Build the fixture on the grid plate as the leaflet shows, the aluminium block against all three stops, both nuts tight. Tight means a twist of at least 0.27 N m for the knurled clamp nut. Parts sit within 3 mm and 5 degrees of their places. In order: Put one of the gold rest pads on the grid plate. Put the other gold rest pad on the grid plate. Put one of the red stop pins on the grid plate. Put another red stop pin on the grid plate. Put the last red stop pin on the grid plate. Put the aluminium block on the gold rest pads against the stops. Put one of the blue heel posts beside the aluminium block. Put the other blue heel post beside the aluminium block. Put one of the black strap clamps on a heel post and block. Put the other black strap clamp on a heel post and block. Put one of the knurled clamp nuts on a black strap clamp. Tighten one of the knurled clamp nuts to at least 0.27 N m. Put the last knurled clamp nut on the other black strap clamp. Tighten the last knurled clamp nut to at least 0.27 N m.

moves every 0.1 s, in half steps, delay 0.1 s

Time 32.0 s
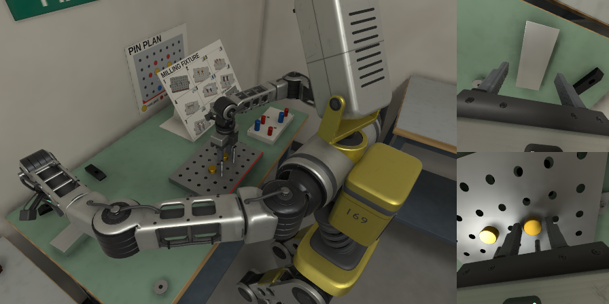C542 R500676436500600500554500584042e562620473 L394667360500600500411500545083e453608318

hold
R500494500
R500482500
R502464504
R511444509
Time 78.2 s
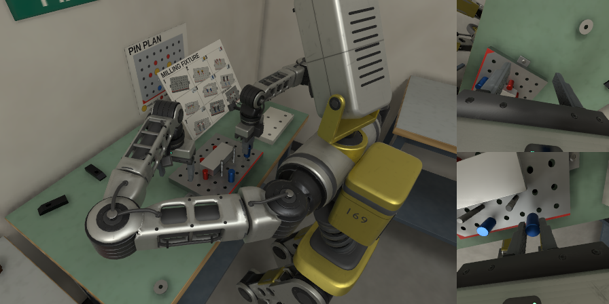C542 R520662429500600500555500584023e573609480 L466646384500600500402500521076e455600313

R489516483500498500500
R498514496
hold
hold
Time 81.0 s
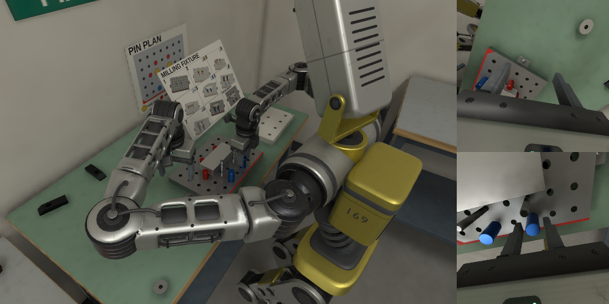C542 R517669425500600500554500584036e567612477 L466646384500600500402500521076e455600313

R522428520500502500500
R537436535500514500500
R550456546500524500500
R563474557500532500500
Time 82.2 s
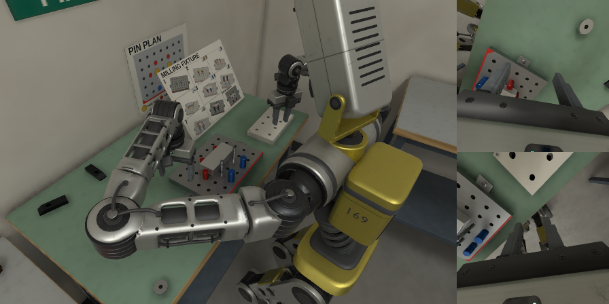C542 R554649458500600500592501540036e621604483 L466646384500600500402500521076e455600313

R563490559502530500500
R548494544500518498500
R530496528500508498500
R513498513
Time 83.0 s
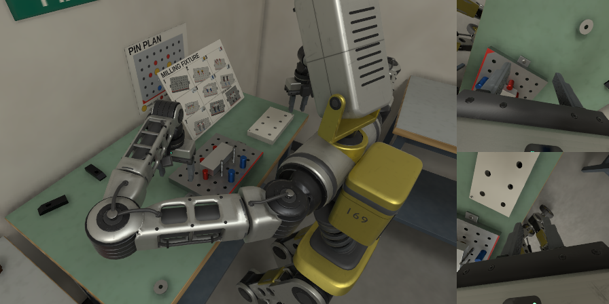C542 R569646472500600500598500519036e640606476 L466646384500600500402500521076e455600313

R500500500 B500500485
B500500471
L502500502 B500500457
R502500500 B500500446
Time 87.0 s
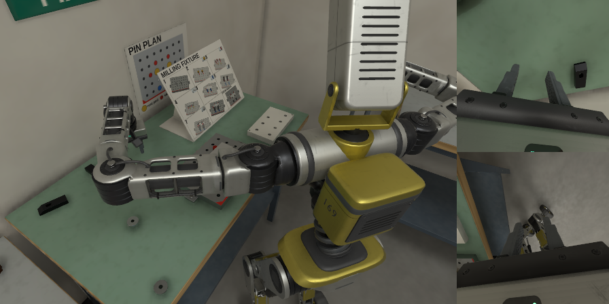C542 R624646460500600500595500468036e687606428 L418663425492598516410500456048e443608347

L415518489506458505500
Re500500498 L415518489504460506500e498496518
L415518489504460506500
L419518489504464506500
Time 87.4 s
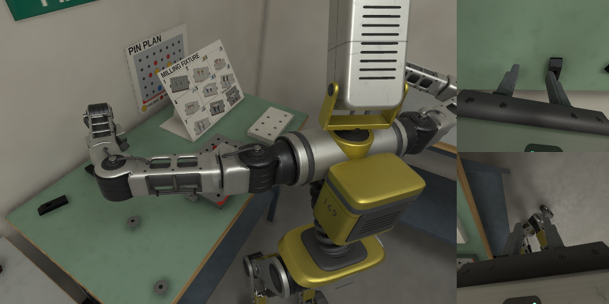C542 R624646460500600500595500468036e687606428 L399667422484597516428500430048e443609349

L429520488502470504500
L449518492502482502500
L470516497
L486510497
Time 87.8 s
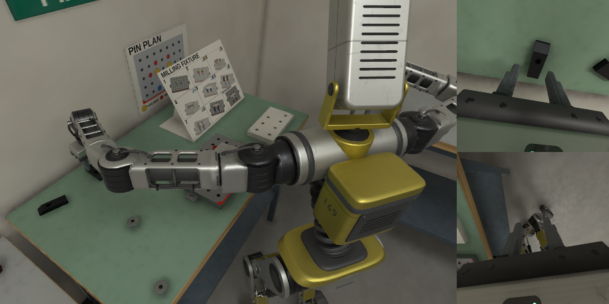C542 R624646460500600500595500468036e687606428 L386671420479597515442500418048e443610356

hold
hold
L500510500
L502520500
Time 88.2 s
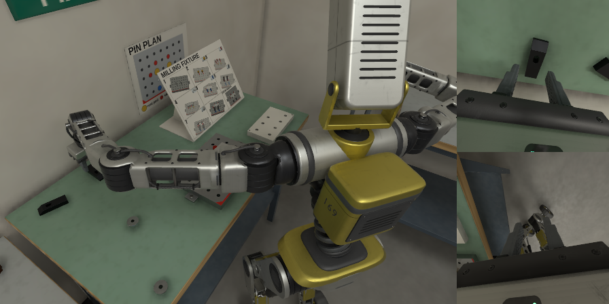C542 R624646460500600500595500468036e687606428 L385672420479597515442500418048e443610357

L502530498
L502534496
L502530498500502500500
L502522498
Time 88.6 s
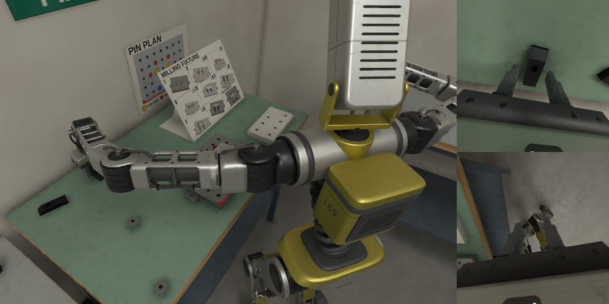C542 R624646460500600500595500468036e687606428 L385679419479597515442500419048e443612357

L500512498
hold
hold
L500500502500500500460
L500500500500500500460
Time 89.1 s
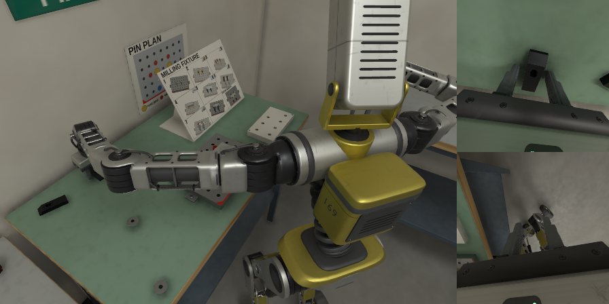C542 R624646460500600500595500468036e687606428 L385681419479597515441500419048e443613358

L500500500500500500461
hold
hold
hold
L512492501
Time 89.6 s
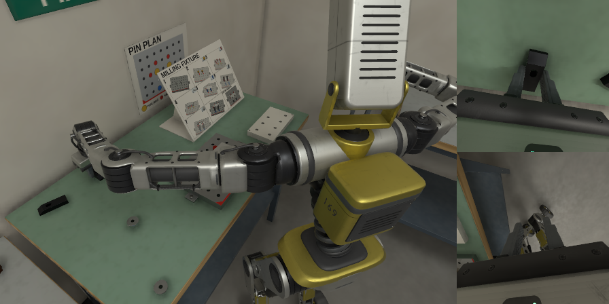C542 R624646460500600500595500468036e687606428 L385681419479597515441500419028e443613358

L528482502500504500500
L551476506500522502500
L573476510500542500500
L585476513500556500500
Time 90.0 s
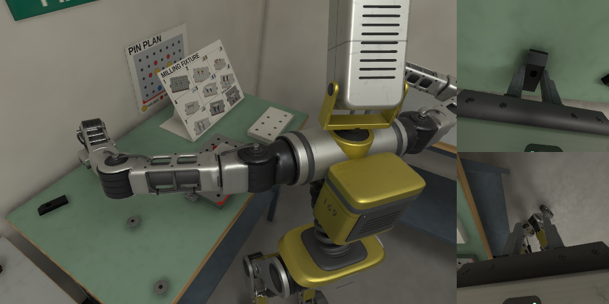C542 R624646460500600500595500468036e687606428 L393678420480597517432499426028e443611353

L591476512500566500500
L595476512500570498500
L595476510500570498500
L595476510500572500500
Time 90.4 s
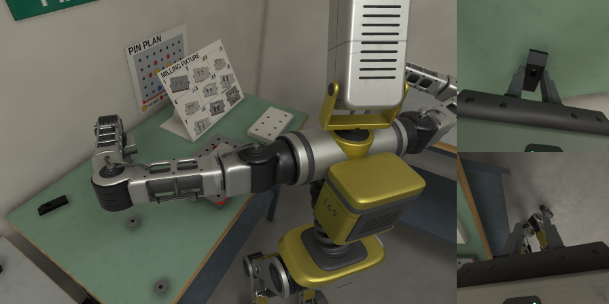C542 R624646460500600500595500468036e687606428 L413673423491597524406499467028e444609343

L595476510500572500500
L595476510500570498500
L595476510500570498500
L593474510500572500500
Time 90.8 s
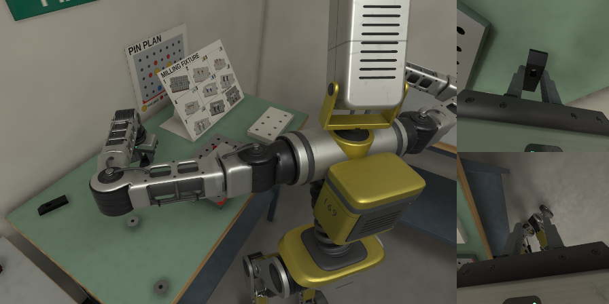C542 R624646460500600500595500468036e687606428 L437667425506597525404500526028e445608340

L593476508500572500500
L593476508500570498500
L593476506500568498500
L591476506500570500500
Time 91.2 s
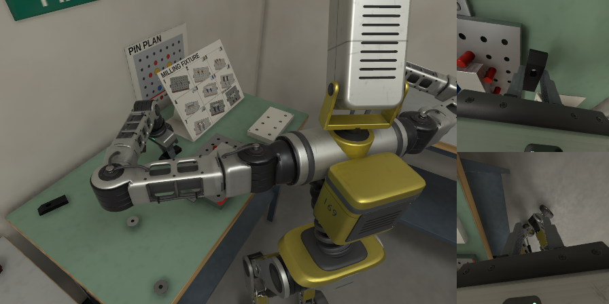C542 R624646460500600500595500468036e687606428 L455663426517597519426500567028e444608343

L591476506500570500500
L591476506500570498500
L589476506500568498500
L589478504500568498500
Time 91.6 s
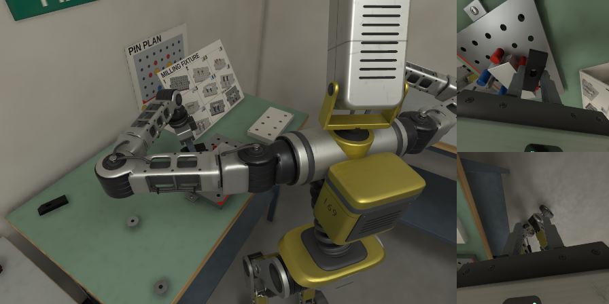C542 R624646460500600500595500468036e687606428 L475658427524597507471500596028e443609352

L589478504500570500500
L589476504500570500500
Re500502500 L587476507500568500500e513458579
L583478505500562498500e517454577
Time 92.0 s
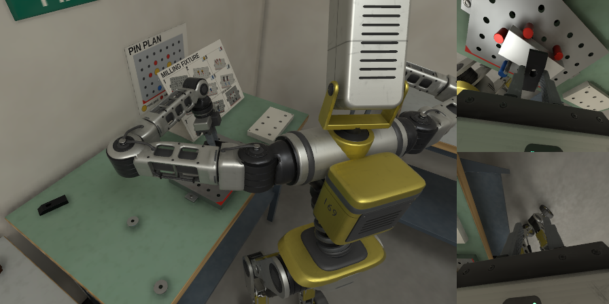C542 R624646460500600500595500468036e687606428 L494653428525597494524500597028e444611368

L575480506502554498500e522472572
L560494503500532498500e521494558
L542506502500510500500e513500535
L522518502
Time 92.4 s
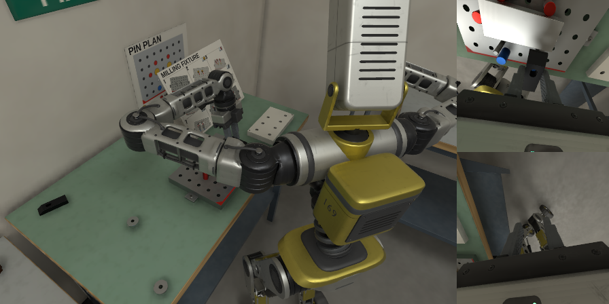C542 R624646460500600500595500468036e687607428 L509651429522597486554500584028e448604383

L506524501
L500518500
hold
hold
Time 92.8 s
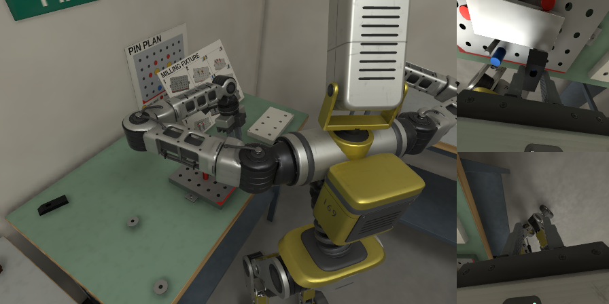C542 R624646460500600500595500468036e687607428 L511655429522597486554500584028e448605385

hold
L498500500
L496502502
L494506503
L496508500
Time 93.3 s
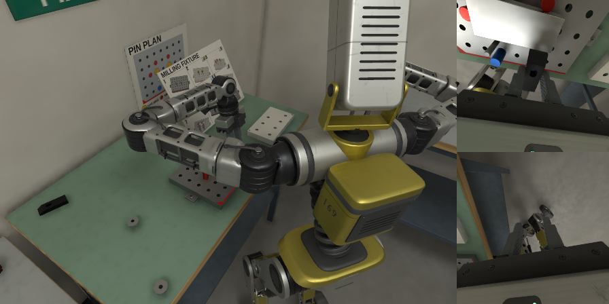C542 R624646460500600500595500468036e687607428 L511656430522597486554500584028e448606385

L500510500
L502510500
L500510500
L500510498
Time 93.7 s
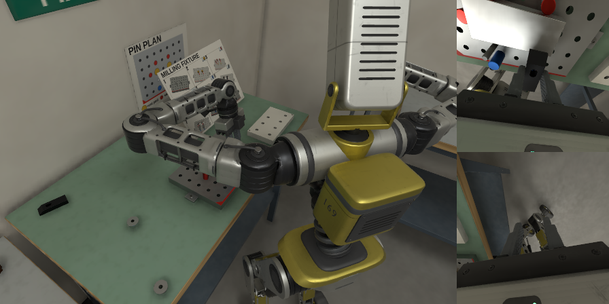C542 R624646460500600500595500468036e687607428 L510658430522597486554500584028e448607385

L500510500
L500510500
L500510500
L500510500
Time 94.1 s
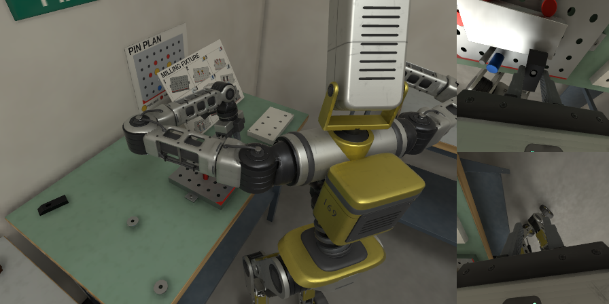C542 R624646460500600500595500468036e687607428 L510661430522597486554500584028e448608385

L500510500
L500508500
L500508500
L500506500
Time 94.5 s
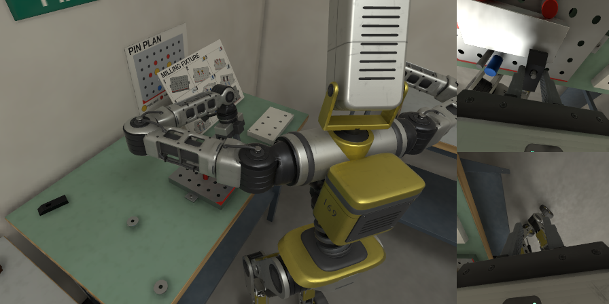C542 R624646460500600500595500468036e687607428 L510663430522597486554500584028e448609385

hold
hold
L500500500500500500516
hold
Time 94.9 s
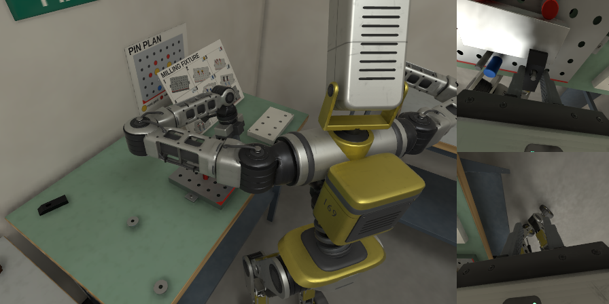C542 R624646460500600500595500468036e687607428 L510664430522597486554500584029e448609385

hold
hold
L500494498
L500478498
L494462497
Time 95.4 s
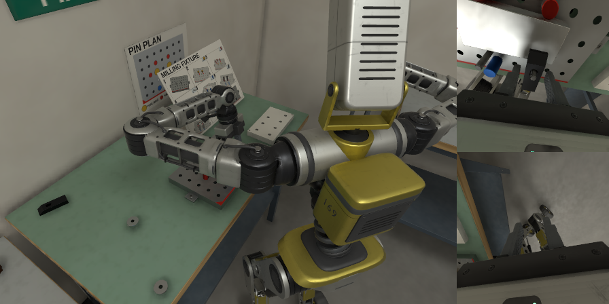C542 R624646460500600500595500468036e687607428 L510663429522597486554500584044e448609385

L479448494
L459452487500496502500
L432474480503488506500
L411498473505482510500e479496417
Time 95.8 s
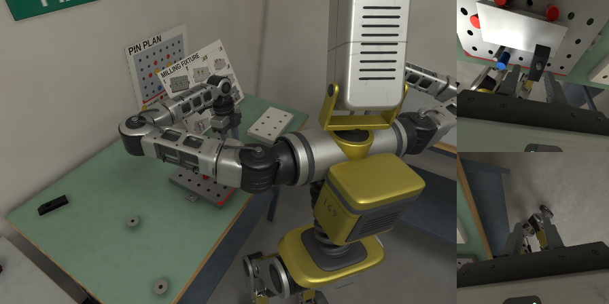C542 R624646460500600500595500468036e687607428 L504653427521597488552500586044e445606377

L399510470507476513500e482500405
L393514471507472515500e488506405
L391514471505472516500e494508410
L393514469503472516505e501504422
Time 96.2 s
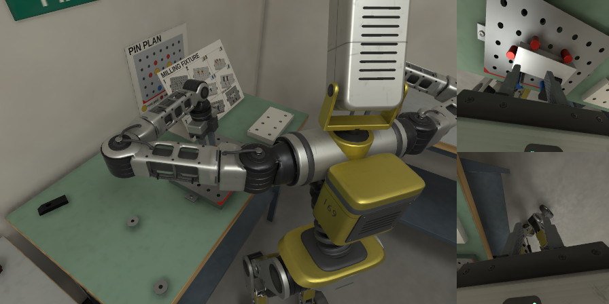C542 R624646460500600500595500468036e687607428 L484654422514599495537499593044e443606361

L393516469504472518500
L391516469504472518497
L391516467502474518500
L391514465502474518500
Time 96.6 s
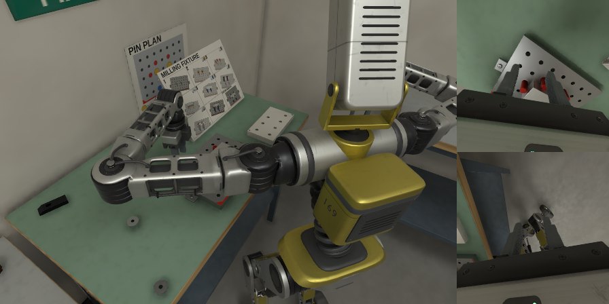C542 R624646460500600500595500468036e687606428 L457658414501600500514500599046e444608342

L391514465502472518500
L391514467500472518500
L391512467500472518500
L393512467498472518505
